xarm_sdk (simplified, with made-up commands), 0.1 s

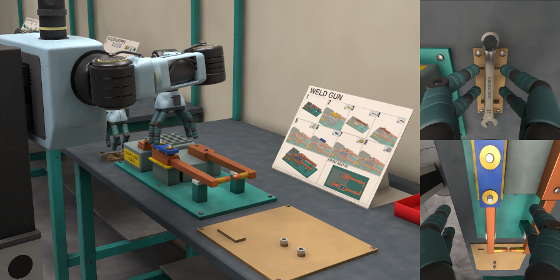R 428 58 150, -2 -17 -99, 99 -11 0, 110, tips 19 -63 132, 19 63 131, -19 63 131, -19 -64 131. L 449 427 40, 0 0 -100, 11 99 0, 27, tips 19 22 131, 19 -22 131, -19 -22 131, -19 22 131. Base. Camera -527 -1288 611, 61 75 -27, 78 -63 1
right.set_servo_cartesian([428.0, 57.9, 150.4, 179.9, 9.9, 83.8])
right.set_gripper_position(836)
right.move_thumb(18.7, -62.9, 131.8)
right.move_index(18.6, 63.2, 131.2)
right.move_middle(-18.6, 63.2, 131.2)
right.move_ring(-18.6, -63.6, 131.1)
left.set_servo_cartesian([448.6, 426.5, 40.2, -179.9, -0.2, 173.6])
left.set_gripper_position(207)
left.move_thumb(18.8, 21.5, 131.0)
left.move_index(18.6, -21.8, 130.9)
left.move_middle(-18.6, -21.7, 131.0)
left.move_ring(-18.6, 21.6, 130.8)
base.move(0.0, 0.0, 0.0)

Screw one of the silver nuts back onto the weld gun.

right.set_servo_cartesian([428.0, 57.0, 151.1, 179.9, 10.0, 83.8])
right.set_gripper_position(850)
right.move_thumb(18.7, -62.7, 130.8)
right.move_index(18.6, 61.9, 130.8)
right.move_middle(-18.6, 62.7, 131.1)
right.move_ring(-18.6, -62.2, 131.0)
left.set_gripper_position(209)
left.move_thumb(18.8, 21.8, 131.1)
left.move_index(18.6, -22.5, 131.4)
left.move_middle(-18.6, -22.3, 131.4)
left.move_ring(-18.6, 22.2, 131.6)
base.move(0.1, -0.2, 0.0)
